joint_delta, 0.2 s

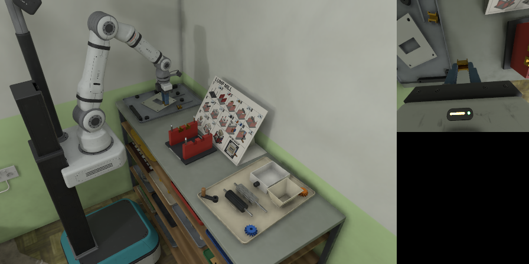R joints -9 16 121 2 41 12, 485 70 147, 2 3 -100, -8 -100 -3, 25. Torso joints 493. Base. Camera -183 -1237 1018, 45 66 -60, 83 -56 0

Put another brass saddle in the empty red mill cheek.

R591486514526488379475 B500500500
